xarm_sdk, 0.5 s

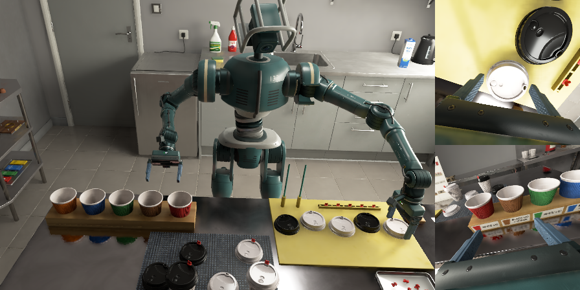R 363 -370 85, 93 0 -38, 0 -100 0, 110. L 530 501 32, 0 0 -100, -99 -15 0, 96. Base. Camera 1436 -161 898, -85 0 -52, -1 100 3
right.set_servo_cartesian([362.6, -370.0, 84.6, 179.5, -67.8, 0.3])
right.set_gripper_position(850)
left.set_servo_cartesian([530.2, 501.3, 32.3, 179.7, -0.2, -81.4])
left.set_gripper_position(744)
base.move(0.0, 0.0, 0.0)

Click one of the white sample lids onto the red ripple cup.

right.set_servo_cartesian([362.6, -370.1, 84.6, 179.5, -67.8, 0.3])
left.set_servo_cartesian([529.6, 501.3, 31.4, 179.8, -0.2, -81.4])
left.set_gripper_position(567)
